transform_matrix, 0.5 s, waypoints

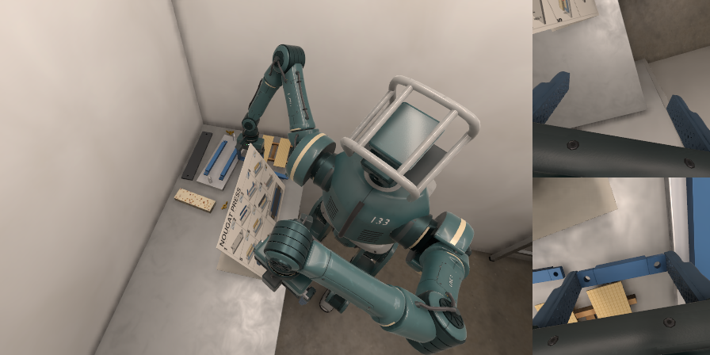R 31 -519 70, 16 7 -99, 41 -91 0, 93. L 415 -28 455, 0 0 -100, 0 100 0, 110. Base. Camera 549 47 1073, -41 -37 -83, -67 74 0
right matrix: 0.899 0.408 0.156 0.031 0.402 -0.913 0.071 -0.519 0.172 -0.001 -0.985 0.070; gripper: 0.093
left matrix: -1.000 0.000 0.000 0.415 0.000 1.000 0.000 -0.028 0.000 0.000 -1.000 0.455; gripper: 0.110
base: 0.000 0.000 0.000

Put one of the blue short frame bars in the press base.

right matrix: 0.912 0.378 0.161 0.008 0.372 -0.926 0.069 -0.626 0.175 -0.003 -0.985 0.085; gripper: 0.083
